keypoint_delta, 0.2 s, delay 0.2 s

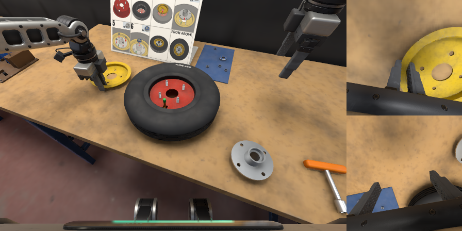R 300 228 348, 0 100 0, -34 0 -94, 96. L -281 393 432, 0 100 0, 14 0 99, 13. Base. Head 0 54. Camera 410, 0 81 59, 100 0 0

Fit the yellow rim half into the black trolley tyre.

R500500500 L502479500497500486502500512 B500500500
